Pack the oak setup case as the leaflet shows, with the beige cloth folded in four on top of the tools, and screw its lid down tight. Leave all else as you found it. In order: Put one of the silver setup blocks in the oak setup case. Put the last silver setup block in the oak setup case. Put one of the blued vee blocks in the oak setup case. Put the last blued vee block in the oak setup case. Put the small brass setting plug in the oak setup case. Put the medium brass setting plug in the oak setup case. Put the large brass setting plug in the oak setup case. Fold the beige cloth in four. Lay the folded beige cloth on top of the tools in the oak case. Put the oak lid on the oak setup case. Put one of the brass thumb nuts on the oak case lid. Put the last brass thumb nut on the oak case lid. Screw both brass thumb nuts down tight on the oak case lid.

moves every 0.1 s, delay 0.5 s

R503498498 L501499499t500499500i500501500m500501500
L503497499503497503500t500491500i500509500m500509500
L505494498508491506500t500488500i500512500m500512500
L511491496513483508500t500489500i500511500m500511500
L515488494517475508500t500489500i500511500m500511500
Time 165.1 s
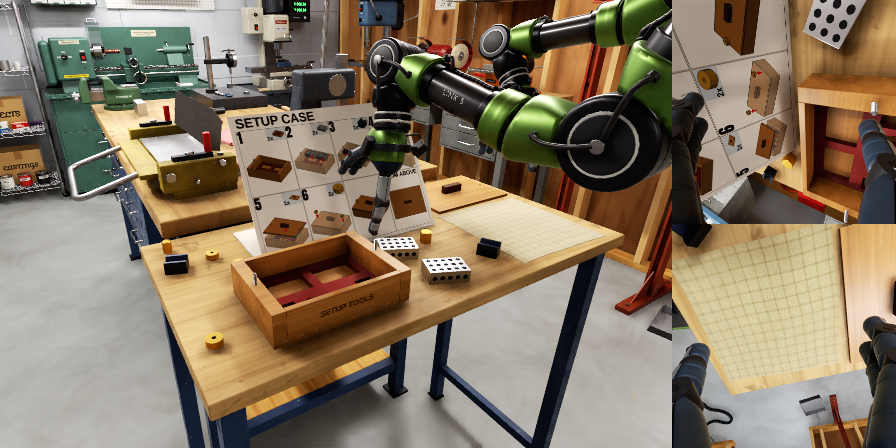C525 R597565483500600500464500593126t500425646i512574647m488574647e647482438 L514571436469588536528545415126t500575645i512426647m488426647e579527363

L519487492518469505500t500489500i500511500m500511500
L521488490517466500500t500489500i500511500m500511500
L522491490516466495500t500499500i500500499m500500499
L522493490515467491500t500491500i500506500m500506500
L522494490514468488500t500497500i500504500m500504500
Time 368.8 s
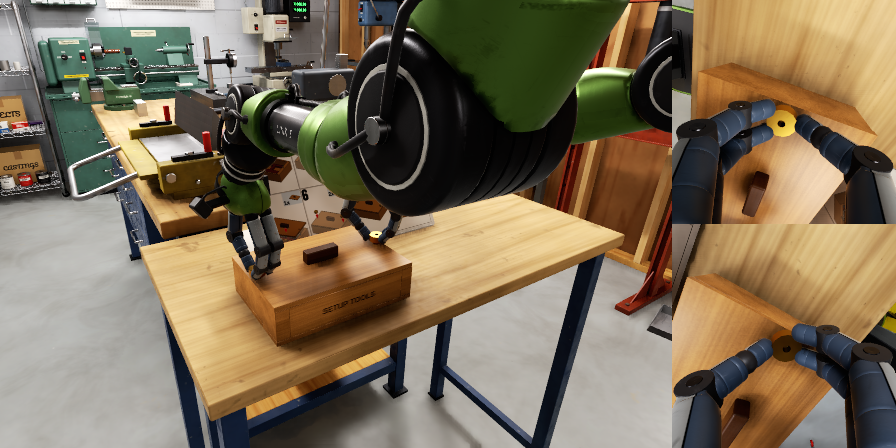C525 R520583423514599495594485468017t500481644i512516645m488516645e597512367 L471583393511599490428514567017t500518645i512484646m488484646e519512311

R500498499499429500500t500497501 L500498500499428500500i500496500
R500499499499429500500i500502501 L500498499499428500500m500498500
R501499499499429499500 L501498498499429500500
R502499498499429499500m500501500 L501499498499429500500i500499500
R502498498499429499500 L502499498499429500500
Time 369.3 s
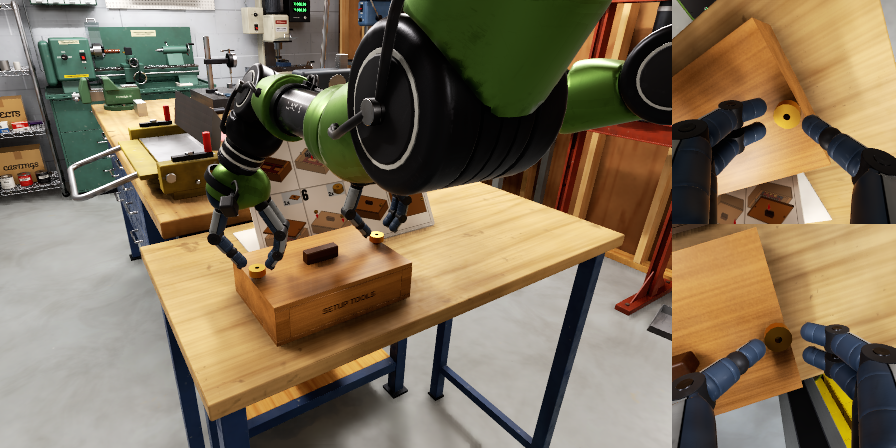C525 R521579422512599509583485554037t500471645i512525646m488526646e593509372 L471579393514599503402515485036t500528645i512474646m488474647e518508318

R502498499499429499500 L502499499499429500500
R501499499500429499500 L501499499500429500500
R501499499500429499500 L501499499500429499500
R501499499500428499500 L501499498500429499500
R501499499500428499500 L501499498500429499500
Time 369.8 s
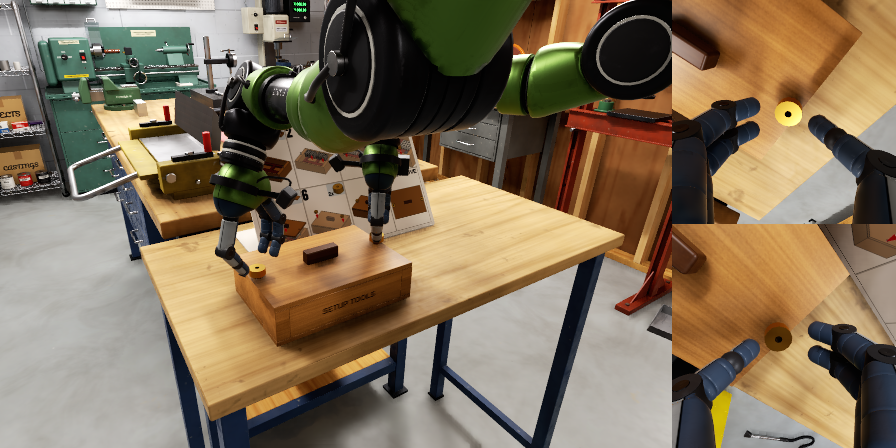C525 R520579423499599515492485599041t500470645i512529647m488528646e585503378 L472579393504599514467515407041t500530645i512471646m488471647e512502327

R501499499500429499500 L501499499500429499500
R501499499500429499500 L501499499500428499500
R501499500500429499500 L501498499500428499500
R501499499501428499500 L502499499501428500500
R501499500501429500500 L502499499501429500500
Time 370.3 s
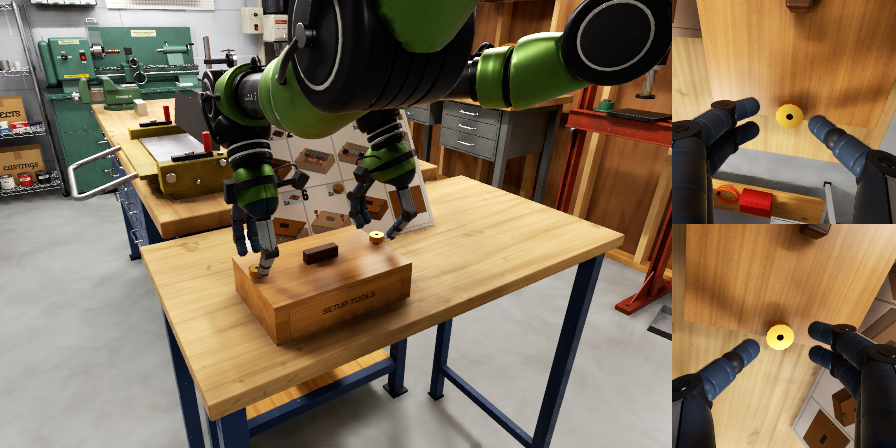C525 R520579423486599506410485541041t500470645i512529647m488529646e581501376 L472579394490599511566515426041t500530645i512471646m488471647e508500327

R502499499501429500500 L502499499501429500500
R502500499501429500500 L501499500501429500500
R502500499501429500500 L501500500501429500500
R501503500501429500500 L500503500501429500500
R500506500500430501500 L500506500501430500500
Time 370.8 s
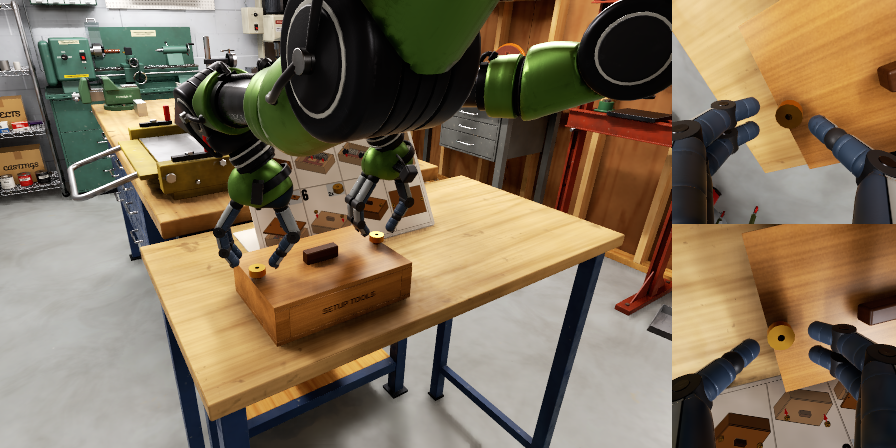C525 R520579422489599491421486440041t500470645i512529647m488529646e585506370 L471579394486599496596515522041t500530645i512471646m488471647e510506319

R500509500500437501500 L500509500501437501500
R500509500501448501500 L500509501501448501500
R500506500501467501500 L500507501501467501500
L501503501501484501500
R501501499500495501500 L501500499
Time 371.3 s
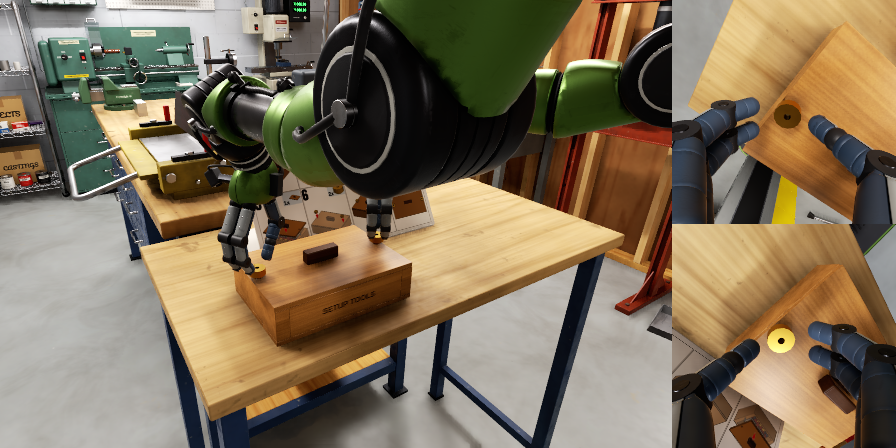C525 R521580422503599486514485402041t500470645i512529647m488529646e594511366 L471580393497599486527515595041t500530645i512471646m488471647e516511312

hold
hold
R502499499500506500500t500504500i500496500m500496500 L502499500500506500500t500497500i500504500m500504500
R502500500500514500500t500511500i500488500m500488500 L504500500500514500500t500489500i500512500m500512500
R502500500500530500500t500511500i500488500 L504500500499530500500m500512500
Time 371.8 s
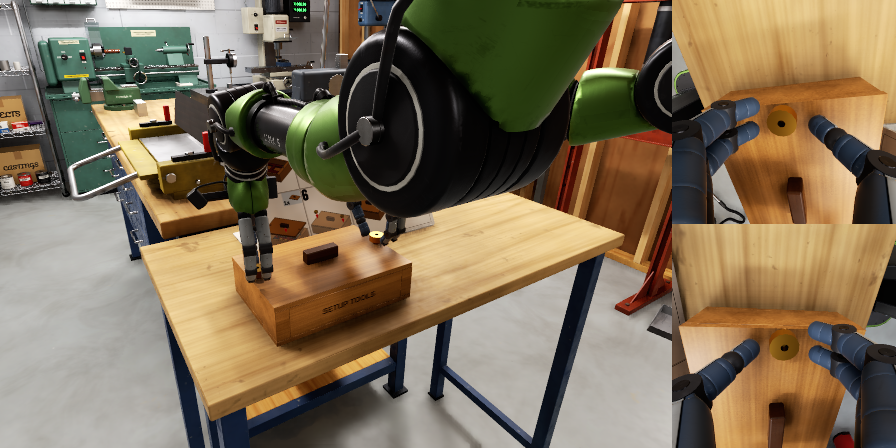C525 R520582423510599490566486426041t500470645i512529647m488529646e596512365 L471583394505599487469514594041t500530645i512471646m488471647e518511310

R502500500500545500500t500502500i500499500m500499500 L503500500499545500500t500490500i500510500m500507500
R501500500500559500500t500507498i500494498m500495499 L502499500500559500500t500494498i500505498m500505498
R501500500500566500500t500516494i500488496m500489496 L502499500501566500500t500486495i500512496m500512496
R500499500501570500500t500526488i500480492m500480492 L502499499501570499500t500478489i500518492m500518492
R501499499501571500500t500524488i500483493m500482493 L501499499501571499500t500478489i500518492m500517493
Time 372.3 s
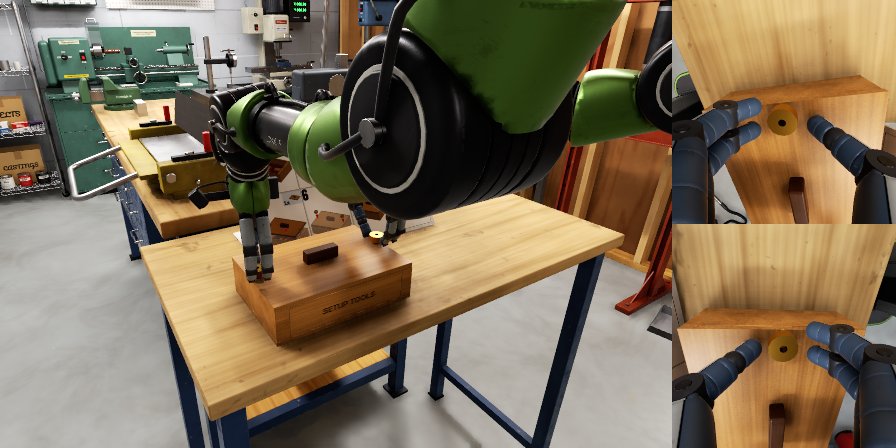C525 R521583423508599489559486420029t500476645i512523647m488523647e596512365 L471583394503599487479514597030t500524645i512477647m488477647e518511310

R501498499501571500500t500524488i500484493m500481492 L501498499500571499500t500479490i500519493
R501498499500571500500t500522489m500480492 L501498500500571500500i500518493
R500498499500571500500t500522490 L500498500500572500500m500517494
R500498500500571500500 L500498501500572500500
R500498500499571500500 L499498501500571500500
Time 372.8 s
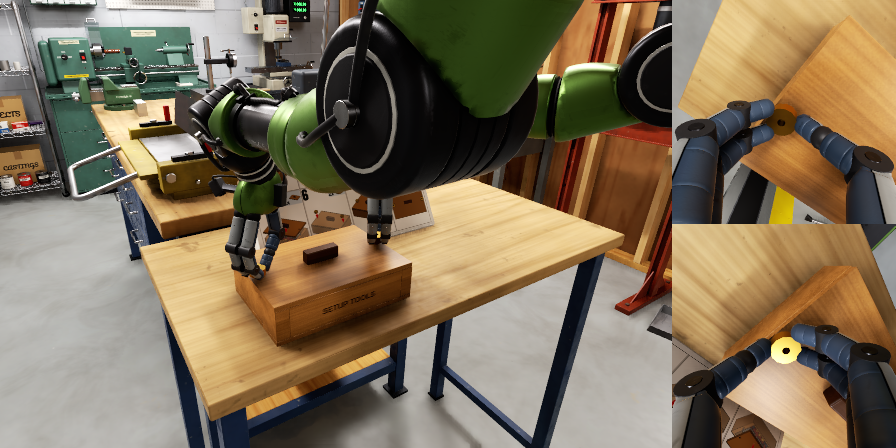C525 R521583423496599486474486405015t500483644i512514645m488517645e589509368 L472583394491599489563515577014t500516644i512484646m488485645e513508316

R500498501499572500500 L499498502499571500500
R500498501499572500500 L500498502499571500500t500481491i500517493m500515493
R500498501499572500500 L500497502499572500500
R500498500499571501500 L501497501499572501500t500482492i500515494m500514494
R500498500499571501500 L501498501499572501500
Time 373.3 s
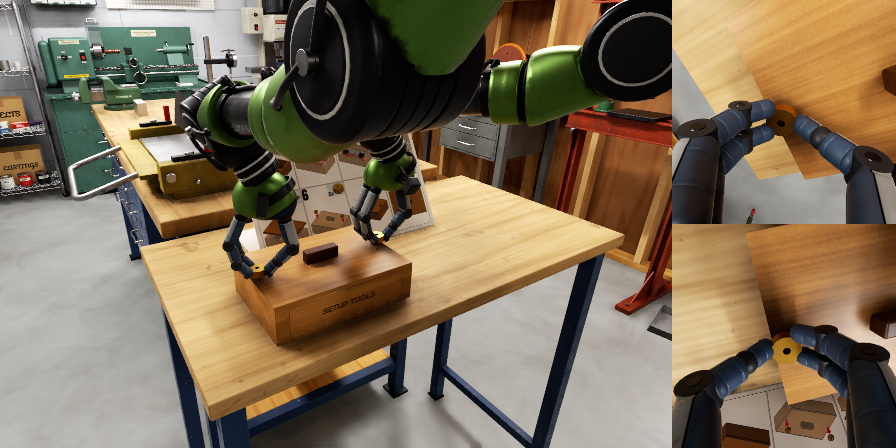C525 R521583422486599496407486466014t500484643i512514645m488517645e582504373 L472583393485599502599515492014t500516643i512485646m488486645e508503323

R501498500499572501500 L502498501500571502500
R501498500499572502500 L502498501500572502500
R502498500499572502500 L502498501500572502500
R501498500499572502500 L502498501500572502500
R501498499500572502500 L502498500500572502500
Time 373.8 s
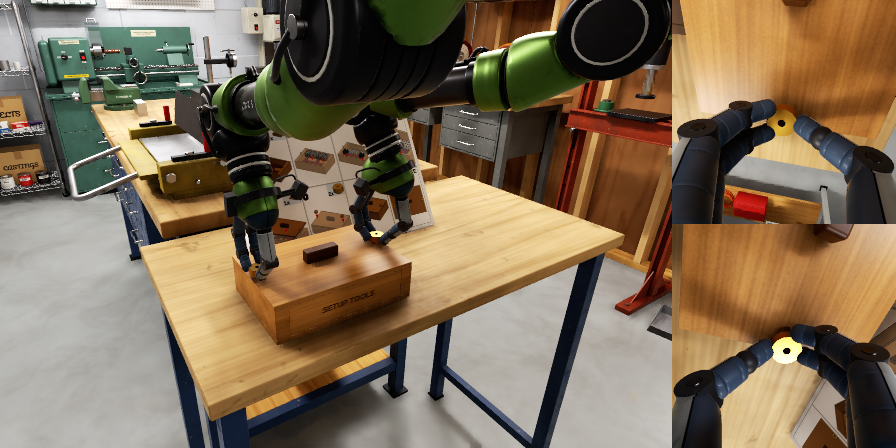C525 R520583422491599512433485572014t500484643i512514645m488517646e580500379 L472583393496599514532515406014t500516643i512485646m488486645e509499330

R501498499500572502500 L502498500500572502500
R502498499500572502500 L502498500500572502500
R502498499500572502500 L502498500501572502500
R501498498501572502500 L502498499501572501500
R501498498501570502500m500479491 L501498499502570501500
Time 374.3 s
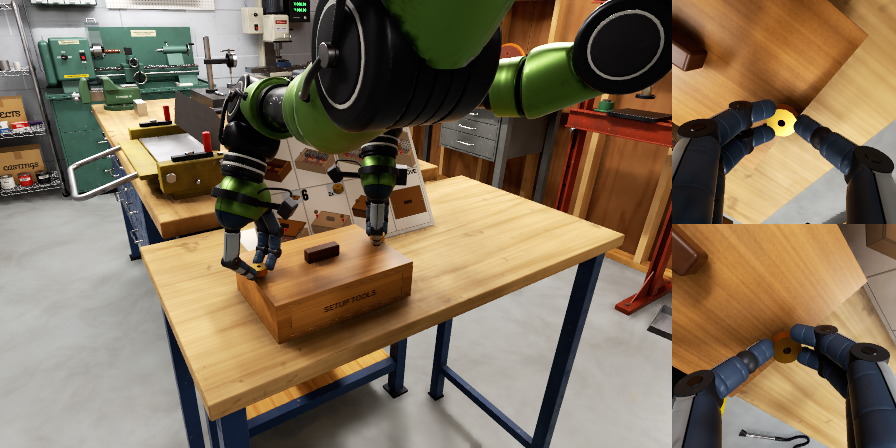C525 R520583423504599515521485597014t500484643i512514645m488517646e586504377 L472583393510599512442515420014t500516643i512485646m488486645e514503326

R500498498501563502500 L500498499502563501500
R499498499501552502500 L499498499502553502500
R498498498501534502500 L499498499502534502500
hold
hold
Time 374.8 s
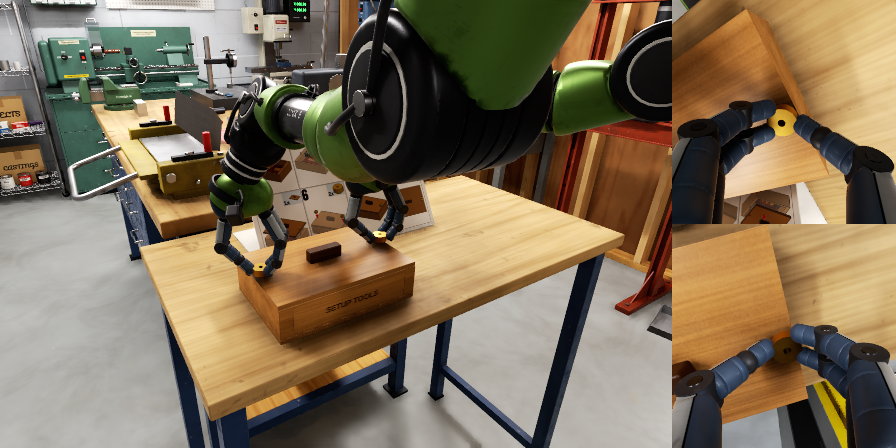C525 R521583423516599502597484517014t500484643i512514645m488517646e596511369 L472583394515599496404516523014t500516643i512485646m488486645e519510315

Rt500520491 L498498499501501500500
hold
hold
R501496498501495500500t500515494i500488496m500484494 L500496498500495500500t500487495i500512496m500511496
R504494498500487500500t500505498i500496498m500494498 L502494497500488500500t500495499i500504499m500504499
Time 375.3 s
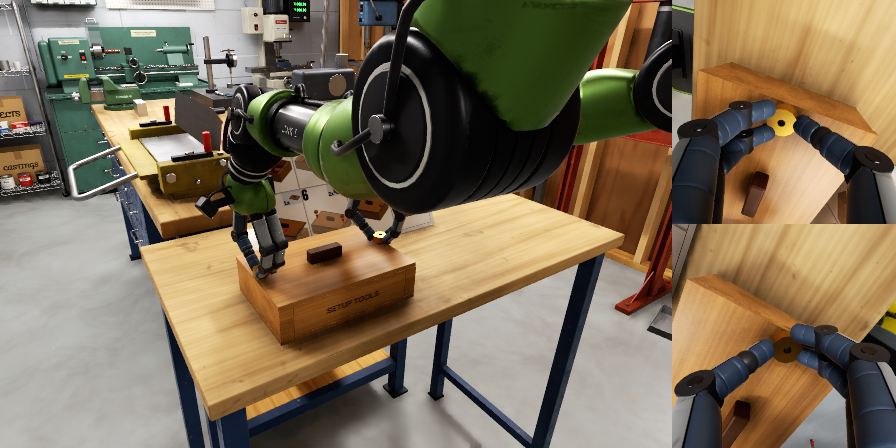C525 R521583423513599494591486460014t500484643i512514645m488517646e598512366 L472583394509599490433514573014t500516643i512485646m488486645e520512311

R504491498500471500500t500499500i500501500m500501500 L502491497500471500500t500501500i500499500m500499500
R503488497500455500500t500499500i500502500m500502500 L502489497500455501500t500502500i500497500m500498500
R501487497500441501500t500499499i500504500m500504500 L501487497500441501500t500502499i500496499m500497499
R501490497500433501500t500498499i500505500m500505500 L501490498500433501500t500503499i500495500m500495500
R501494499499429501500t500490501i500511501m500509501 L500493499500430501500t500510501i500489501m500488501
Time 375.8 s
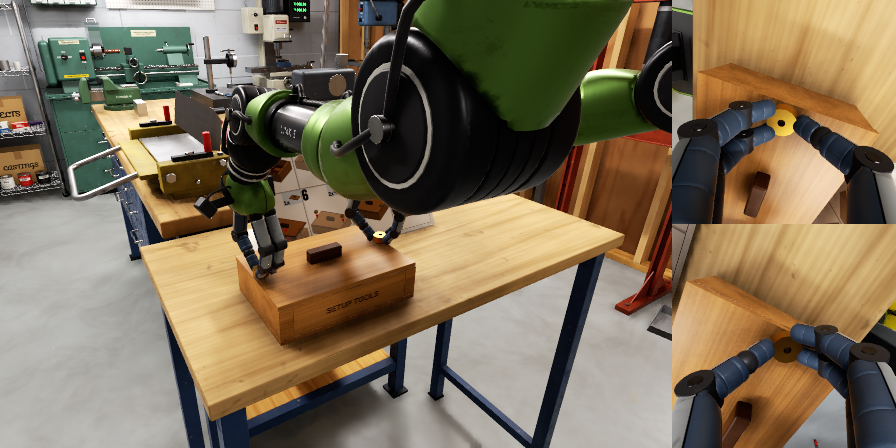C525 R521583423513599495592486463015t500484644i512514645m488517646e598512366 L472583394510599490432515571014t500517644i512485646m488486646e520512311

R499497501499429500500i500511501m500508500 L499497500500429501500m500489501
R499499500499429500500i500509501 L499499500499429501500i500492501
R500499499499429500500m500504500 L499499499499429500500
R501498499499429500500 L501498498499429500500m500498500
R501498499499429500500 L501498497499428500500
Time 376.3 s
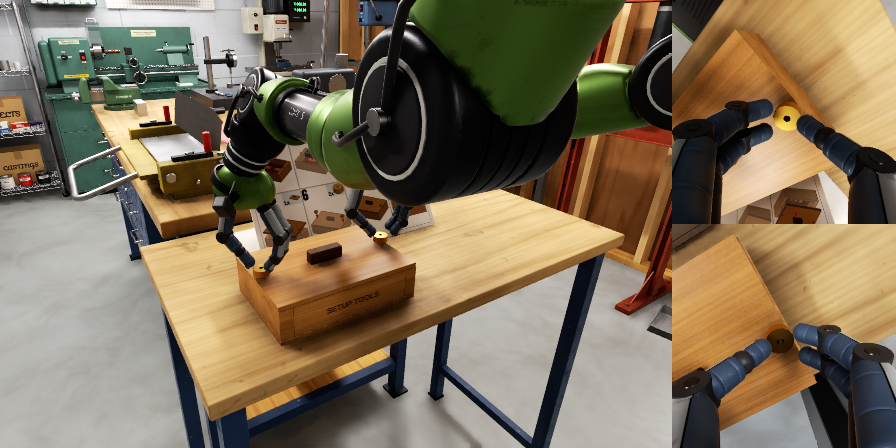C525 R522579422514599506592485535023t500480643i512518645m488521646e596510370 L473579392515599500401515506022t500521644i512481646m488482645e519510316

R501498499499429499500 L502498498499428500500t500501500
R502499499500429499500 L501499499499429499500
R501499499500429499500 L502499499500429499500
R501499498500429499500i500501500 L501499499500429499500
R501498498500429499500 L501499498500429499500
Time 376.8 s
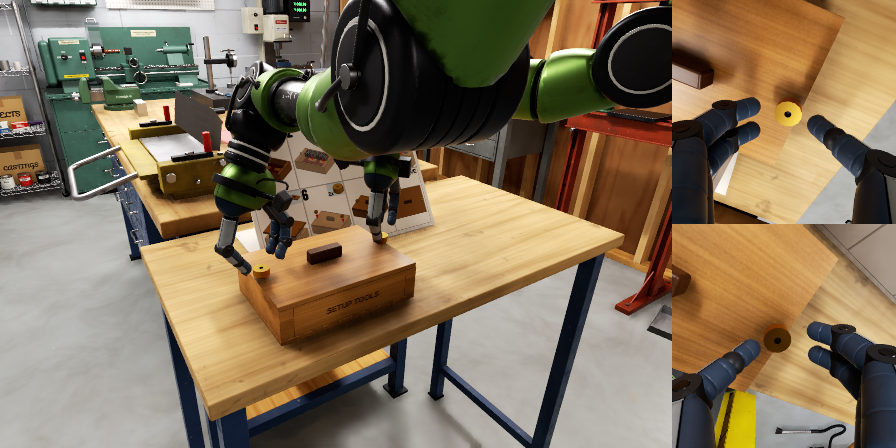C525 R522579423501599515514485598040t500471645i512528646m488529646e588505377 L473579393507599513448515416040t500529645i512472647m488472646e515504325

R502498498500429499500 L501499499500429499500
R502498499500428499500 L501499499500429499500
R501499500501428499500 L502499499500429499500
R501499500501428499500 L502499499500428499500
R501499500501429499500 L502499500500428499500
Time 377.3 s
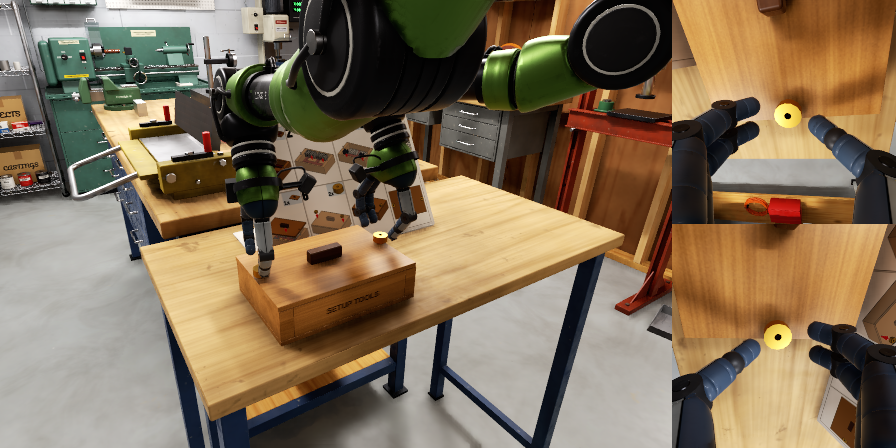C525 R522579423488599509421485559041t500471645i512528646m488529646e582502377 L473579394492599513549515414041t500530645i512471647m488471646e509501327

R501499499501429499500 L501499500501428500500
R501499499501429500500 L501499500501429500500
R501500500501429500500 L501499499501429500500
R502500500501429500500 L501500499501429500500
R502503500501429500500 L501503499501429500500
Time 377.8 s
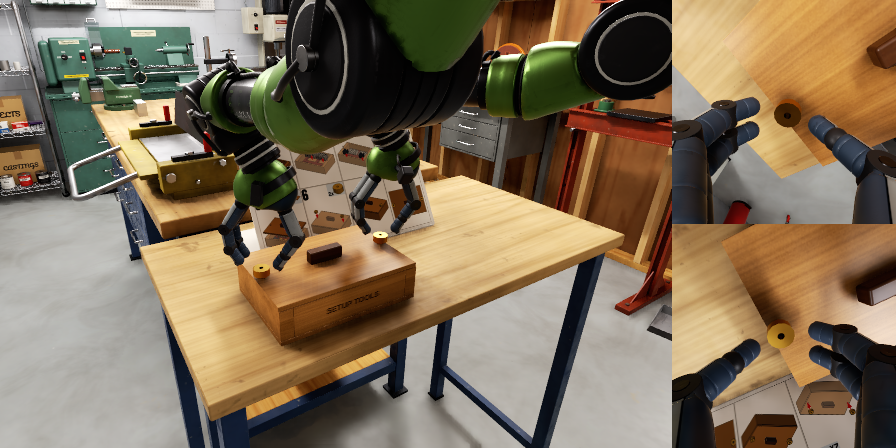C525 R522579423487599494410485459041t500471645i512529646m488529646e585506371 L473579394486599499599514501041t500530645i512471647m488471646e510505321

R501507500501430501500 L500506500501430500500
R500509500501437501500 L500508500501437501500
R499509500501448501500 L500509500501448501500
R500507500500467501500 L501506500501467501500
R500503500500484501500 L501503500
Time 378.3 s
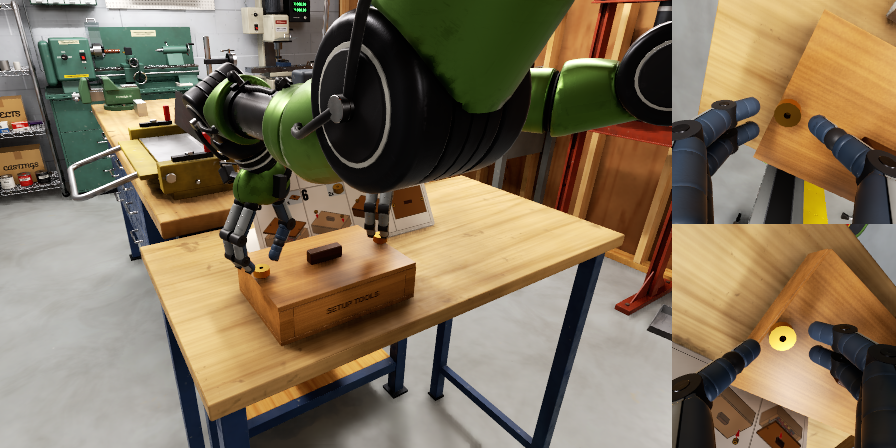C525 R522579423498599486483486403041t500471645i512529646m488529646e592510366 L473579393492599488555515582041t500530645i512471647m488471646e514509313

hold
R501499499
hold
hold
hold
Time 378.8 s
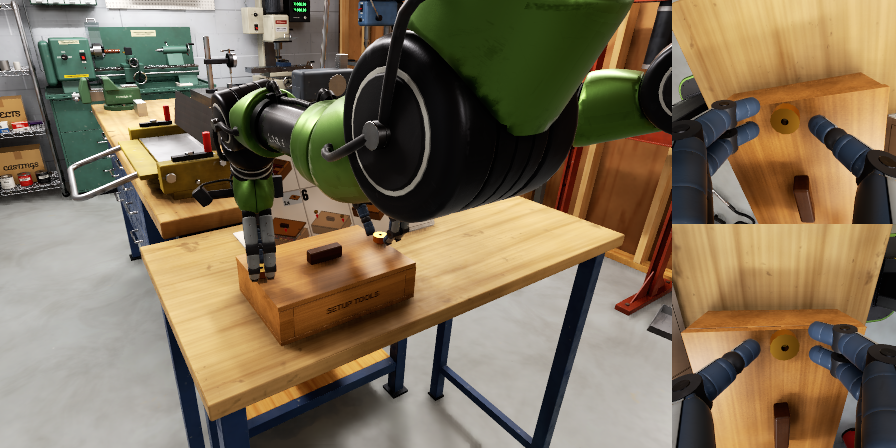C525 R522583423510599490565486425041t500471645i512529646m488529646e598512365 L472582393505599487471514595041t500530645i512471647m488471646e519512310

R501499499
hold
R501499498
hold
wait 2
R501500500500505500500t500503500i500497500m500496500 L501500500500506500500t500497500i500504500m500504500
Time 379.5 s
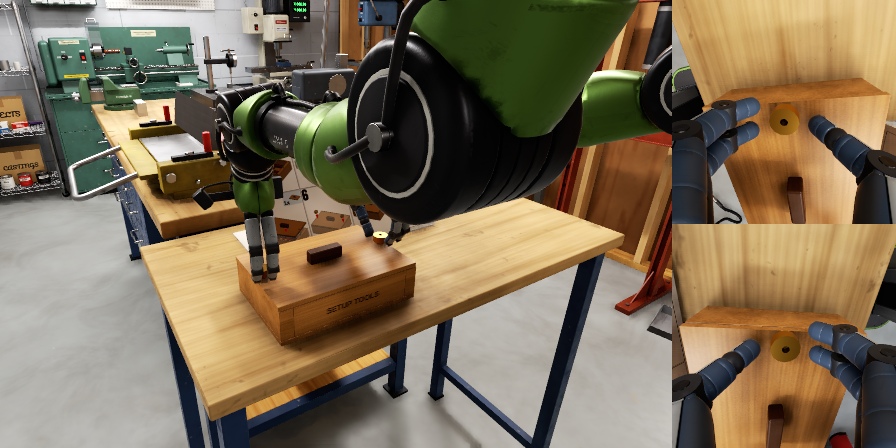C525 R522583423509599490566486426041t500471645i512529646m488529646e598513365 L473583393504599487469513594041t500530645i512471647m488471646e519512310

R501501500500514500500t500511500i500489500m500489500 L501501500500514500500t500489500i500512500m500512500
R502501500500530500500m500489500 L501501500499530500500i500512500
R502500499500546500500t500510500i500489500m500490500 L502500500499545500500t500490500i500505500m500510500
R501499500500559500500t500506499i500496499m500495499 L501499500500559500500t500496501i500505500m500505500
R502499500500566500500t500513494i500491496m500491496 L501499500501566500500t500499499i500502499m500501499
R502499500500570500500t500522489i500486493m500484493 L501499499501570499500t500492496i500508497m500506497
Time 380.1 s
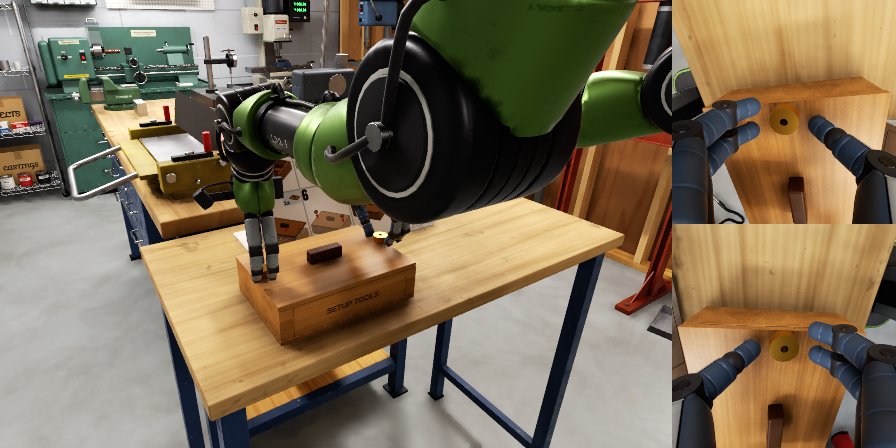C525 R522583423509599489562486423035t500474645i512526646m488526646e598512365 L473583394504599487476514596035t500527645i512475647m488475646e519512310

R502498499501571500500 L502499499501571499500t500484493i500512495m500511495
R501498498501571499500t500520490i500487495m500484493 L502499499500571499500t500480491i500515494m500513495
R501497498501571499500t500522490i500485495m500481493 L501498499500571500500t500478490i500516494m500515494
R500497499500571500500 L500498499500571500500m500516493
R500497499500571500500 L500498499500571500500i500516493m500517493
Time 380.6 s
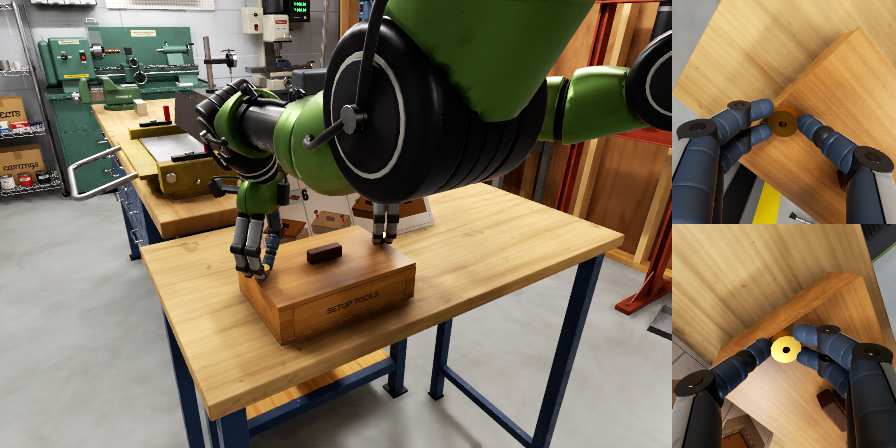C525 R522583423497599485484485402015t500483644i512514644m488517645e592510366 L473583394492599488554515583019t500520645i512484646m488484646e514509314

R500497500500571500500i500485494 L500498499499571500500m500516494
R499498500499571500500 L499498499499571500500i500515494
R499498501499571500500t500520490i500486494m500483492 L499498500499572500500
R499497501499572501500 L499499500499572501500
R500498501499572501500 L499499501499571501500t500480491i500514494m500515494
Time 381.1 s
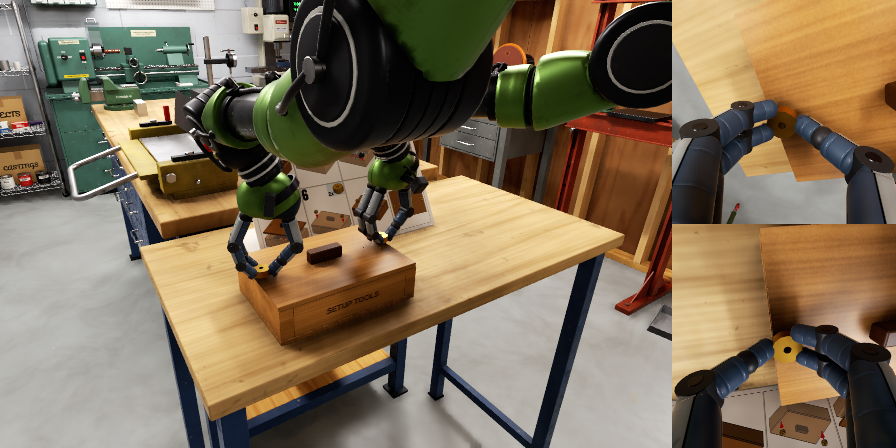C525 R523583422486599496407486467014t500484643i512514645m488516646e584505372 L474584394485599502599515492014t500517644i512486645m488485645e509503323

R500498501499572501500t500519491i500487495m500484494 L499499501499571501500
R500498502499572501500 L499499502500571501500t500481492
R500498502500572501500 L499499502500572502500
R501498502500572502500 L499498502500572502500
R501498501500572502500 L499498501500572502500
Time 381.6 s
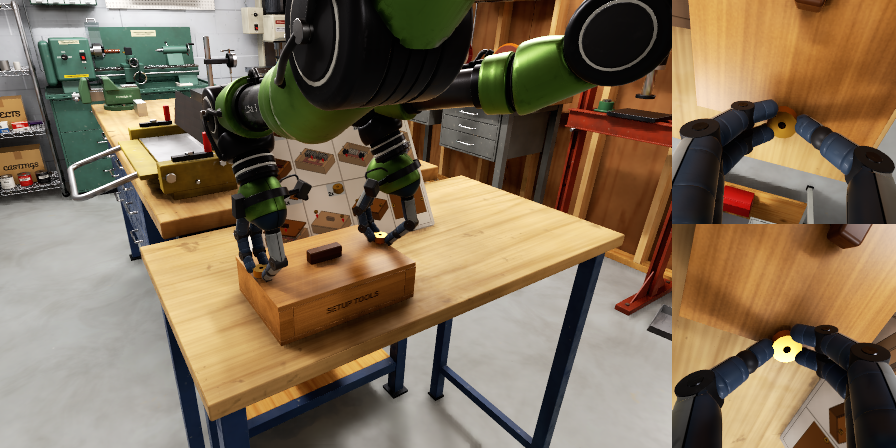C525 R522583422489599509419486557013t500484644i512514645m488516645e581501377 L474584393493599513550514415014t500517644i512487645m488485645e508499329

R502498501500572502500 L500499501501572502500
R502498501500572502500 L500499501501572502500t500482492m500514494
R502498501500572502500 L500499501501572502500
R503498501500572502500 L501499500501572502500
R502498500501572502500 L501499500502571502500
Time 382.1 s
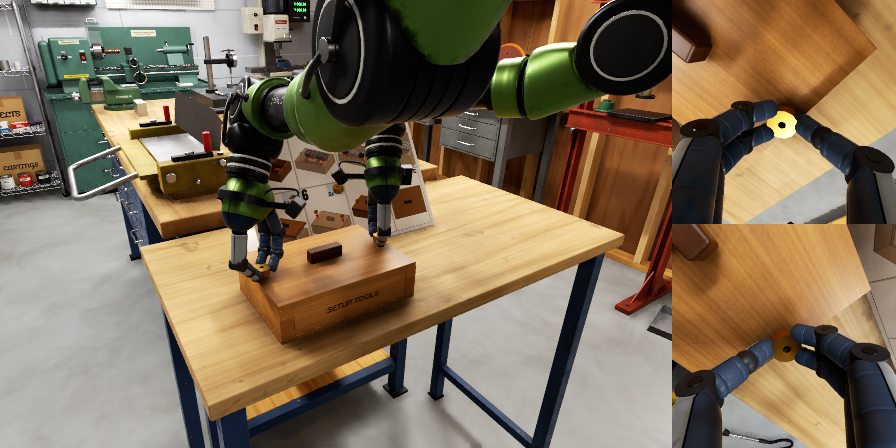C525 R521583422503599515510485598014t500484644i512514645m488515646e586504378 L473584393509599512450515414014t500517644i512487645m488486645e513502327

R502498500501570502500 L501498500502570502500
R501498500501563502500 L500498499502563502500
R501498500501553502500 L500499499502553501500
R500498499502534502500 L500499499502534501500
hold
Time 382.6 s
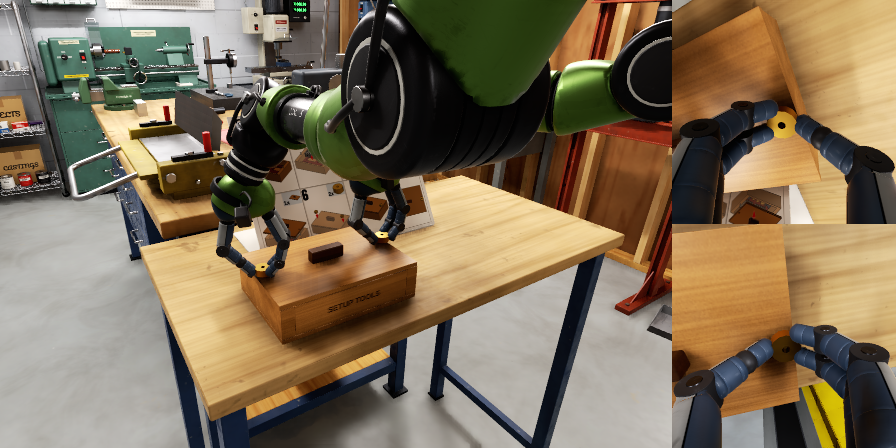C525 R522583423515599504595484528014t500483644i512513645m488515646e596510370 L473584394516599497402516513014t500517644i512487645m488485645e519509316

Rt500519492i500488495m500485494
hold
hold
R501496498500495500500t500514494i500491496m500489495 L501497499500495500500t500486495i500510496m500511496
R502494498500487500500t500505499i500497499m500496499 L502494499500488500500t500495499i500503499m500504499
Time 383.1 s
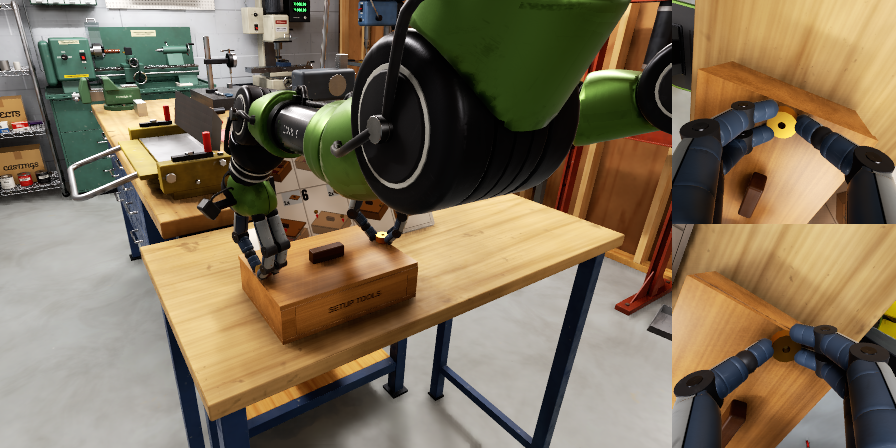C525 R523583423513599495591486461013t500483644i512513645m488515646e599513366 L473584394510599490433514573014t500517644i512487645m488485645e520512311

R502491498500471500500t500499500i500501500m500501500 L503491499500472500500t500501500i500499500m500499500
R502488498500455501500t500498500i500502500m500502500 L502488499500455500500t500502500i500498500m500498500
R502487498500441501500t500498499i500503500m500504500 L502487499500441501500t500502499i500497500m500497500
R502490499500433501500t500497499i500505500m500505500 L501490499500433501500t500502499i500495500m500495500
R500494500500430500500t500490501i500512501m500511501 L501494500500430501500t500510501i500488501m500489501
R499497500499429500500t500492501i500511501 L499497500499429501500t500508501i500488501m500490501
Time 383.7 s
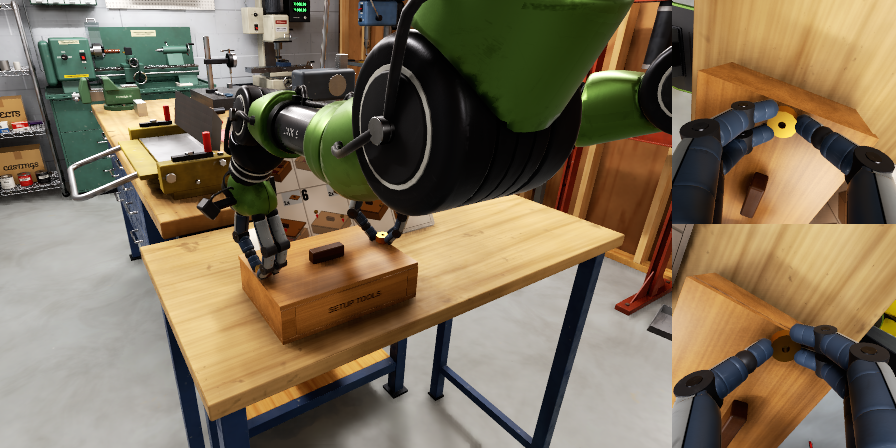C525 R523583423514599496594485468015t500482644i512514645m488515646e599513366 L473583394511599490428515567015t500518644i512486646m488485646e520512311

R498499499499429500500t500493501i500509501m500508500 L499499500499429500500m500492501
R499499499499429500500i500505501m500504500 L499499499499429500500t500503500
R501499498499429500500 L501498498499428500500t500502501
R502498498499429499500 L502498497499428500500
R502498498499429499500 L502498497499429500500i500499500m500499500
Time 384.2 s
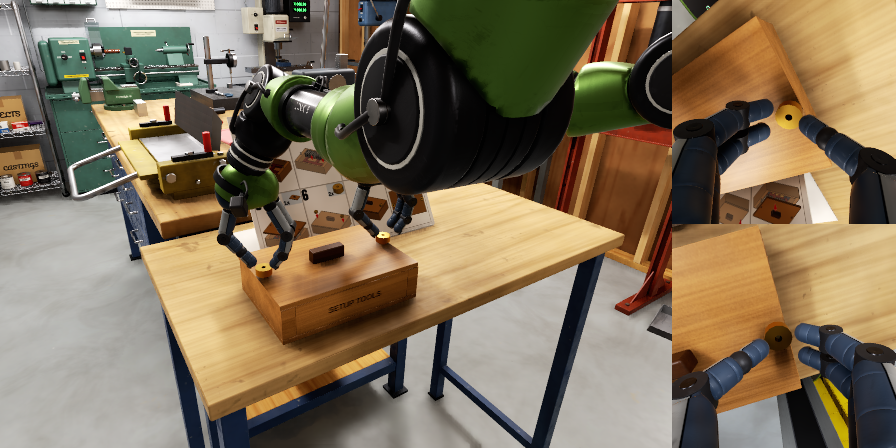C525 R523579423512599509583485554030t500475644i512522645m488523646e595510371 L474579394514599503402515485030t500525644i512478646m488477646e519508318

R501498499499429499500 L501498498499429500500
R501499499499429499500 L500498499500429499500
R501499499500429499500 L501499499500429499500
R501499499500429499500 L501499499500429499500
R501499499500429499500 L501499499500429499500
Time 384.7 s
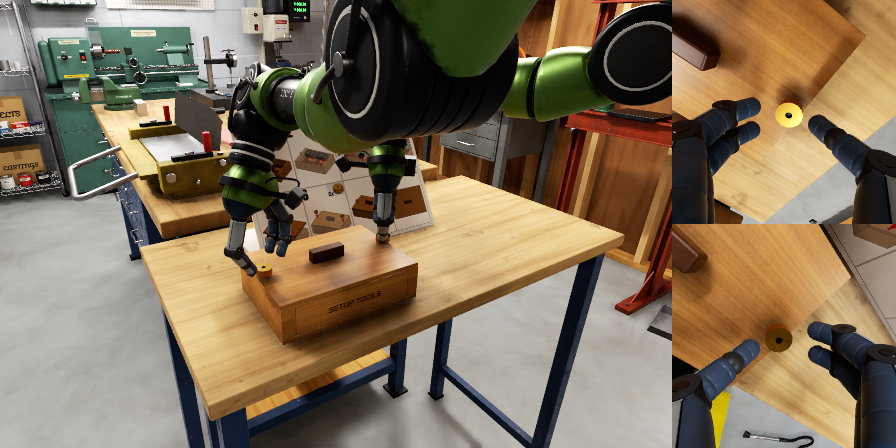C525 R523579423500599515503485599041t500470645i512528647m488528646e589506376 L474580394506599514457515411041t500530646i512472646m488472647e515504326

R501499499500429499500 L501499499500429499500
R501498500501429499500 L501499499500429499500
R501498500501428500500 L501499500500428499500
R502499500501428499500 L501499500501428499500
R501499500501428499500 L501499500501428500500
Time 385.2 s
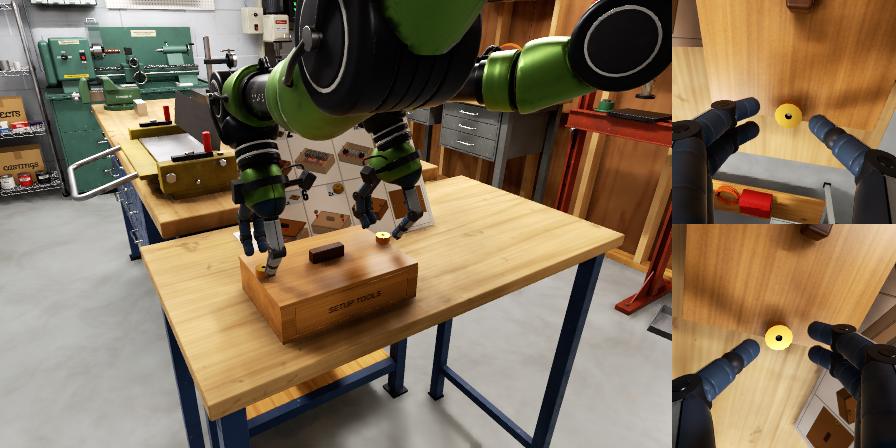C525 R523579423486599506410485541041t500470645i512528647m488528646e583503376 L474579395490599511566515426042t500530646i512471646m488471647e509501327

R501499500501429500500 L501499499501429500500
R501499500500429500500 L501499499501429500500
R501500500501429500500 L501500499501429500500
R500503500501429500500 L501503499501429500500
R500507499501431501500 L501506500501430500500
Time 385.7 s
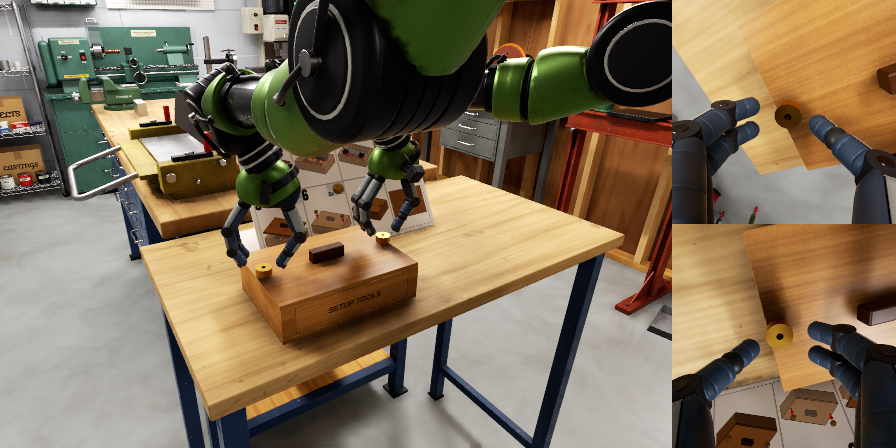C525 R523579423487599492415485449041t500470645i512528647m488528646e586506371 L474579395486599498598514512042t500530646i512471646m488471647e510504322

R500509499501438501500 L500509500501437501500
R500509500501448501500 L500509500501448501500
R501507500500467501500 L500506500501467501500
R501503500500483501500
L501500499500495501500
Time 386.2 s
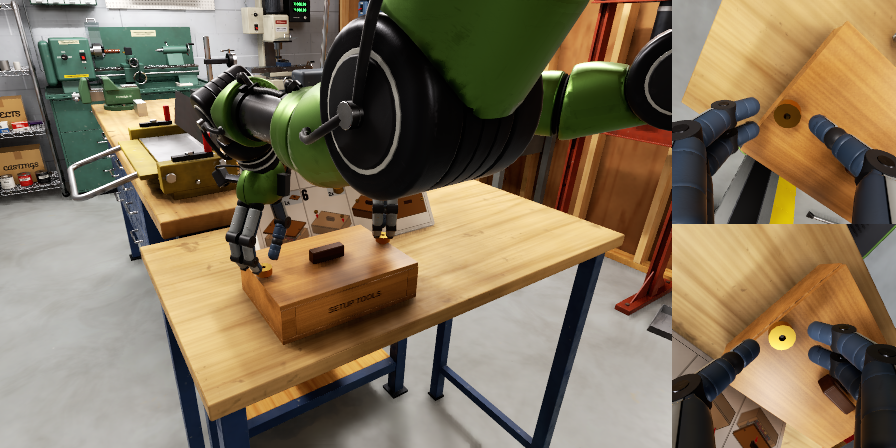C525 R523580423503599486514485402041t500470645i512528647m488528646e596512365 L473580394497599486527514595042t500530646i512471646m488471647e517511311

hold
hold
L501499499500500500500
R501500499500501500500t500503500i500496500m500496500 L501500500500501500500t500495500i500504500m500505500
R501500499500506500500t500511500i500488500m500488500 L502501501500506500500t500487500i500512500m500512500
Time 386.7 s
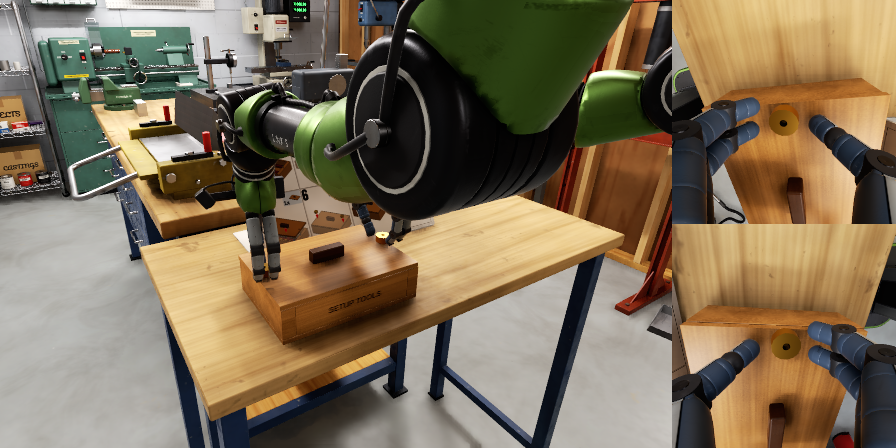C525 R523583423510599490566486426041t500470645i512528647m488528646e598513365 L473583394505599487470514594042t500530646i512471646m488471647e519512310

R501500499500513500500i500488500 L503501502500514500500t500487500m500512500
R502500499500529500500t500510500i500494500m500494500 L503501502500530500500t500497499i500502500m500503499
R502500499500545500500t500506499i500495499m500495499 L503500501500545500500t500488496i500509498m500510497
R501500499500559500500t500514495i500488496m500488496 L502500500500559500500t500482492i500514495m500514495
R501500499500566500500t500523488i500481492m500481492 L502499500500566500500t500477490i500519493m500518494
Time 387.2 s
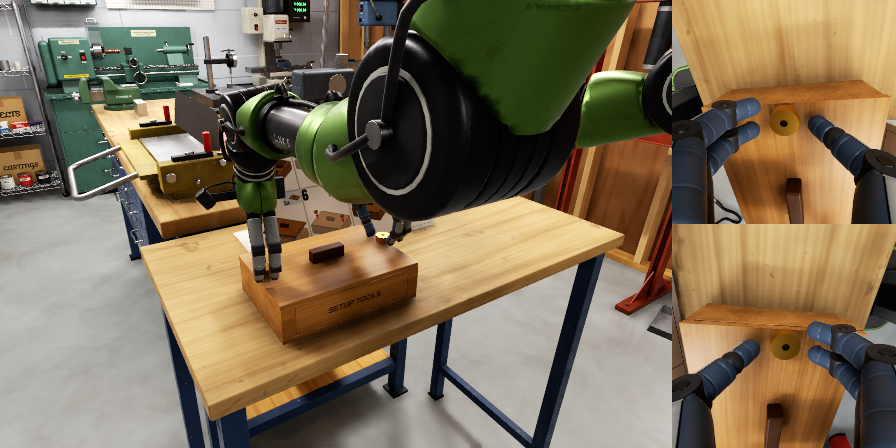C525 R523583423509599490565486426034t500473645i512525647m488525646e598513365 L473583394504599487471514595033t500526646i512475647m488475647e519512310

R502500499500570500500t500523488 L501499499500570500500t500478489i500519492m500516493
R502499499501571500500t500522490m500485494 L501498499500571499500t500480491i500517493m500516494
R502499498501572499500t500520491i500484494 L500498499500571499500t500482492m500515494
R501499498500572499500 L499498500500571499500t500483492i500516494
R501499498500572499500 L499498500500572499500
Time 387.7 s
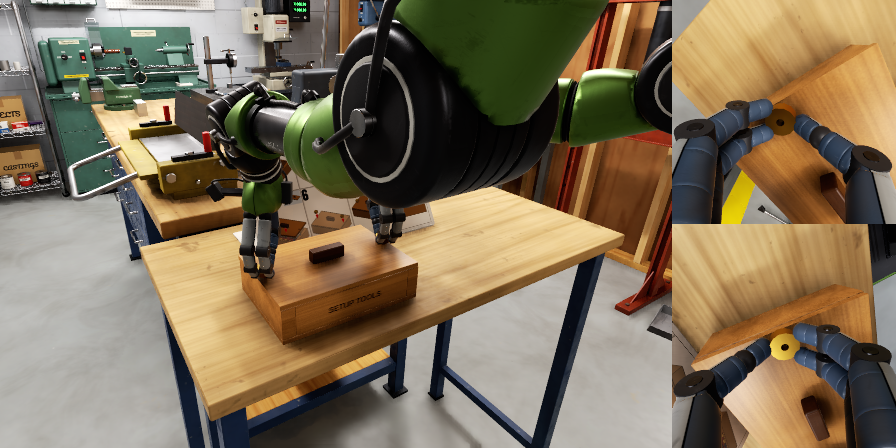C525 R523583423502599486516485402016t500482645i512516646m488514645e596512365 L474584395496599486526515595015t500516644i512482646m488485645e517511312

R500499498499571500500 L499498501500572499500t500483493i500515495m500514495
R500499498499571500500 L499498501500572499500
R500499498499571500500 L499498502500571500500
R499499498499571500500 L500499502500571500500t500484493i500514495
R499499498499571500500t500519492i500485494m500487495 L500499503500571501500i500513495m500513495
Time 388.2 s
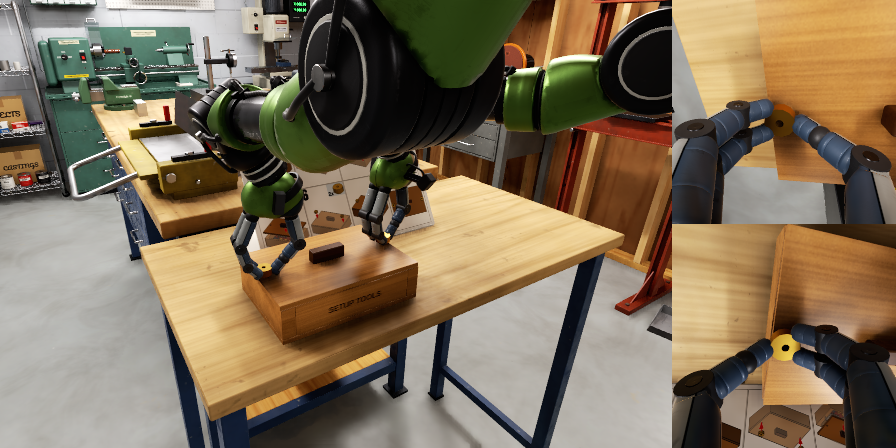C525 R523583423487599493416486448014t500483644i512515646m488514645e586506371 L475584394485599498598515514014t500515644i512483646m488485645e510504322

R499499499499571501500 L501498502499572501500t500485493i500512495m500512495
R499499499499572501500 L502498503499572501500t500485494i500511496m500511496
R499499500499572502500 L502499503499572501500
R499499500499572502500 L503499503500572501500
R499499500499572502500 L503499502500572501500
